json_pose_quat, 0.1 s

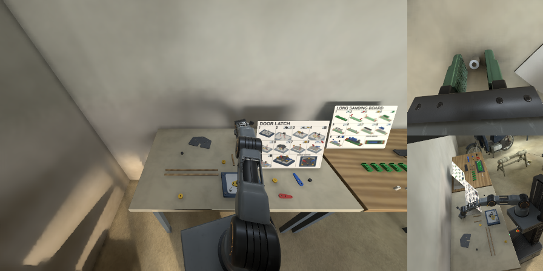R 669 -330 887, 21 -35 -91, -85 -52 0, 30. Base. Camera 20 145 1615, 71 -19 -68, -26 -97 0
{"arm": {"position": [0.669, -0.330, 0.887], "rotation": [0.101, 0.853, -0.478, 0.183], "gripper": 0.030}, "base": [0.000, 0.000, 0.000]}

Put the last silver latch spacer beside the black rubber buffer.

{"arm": {"position": [0.669, -0.330, 0.884]}}
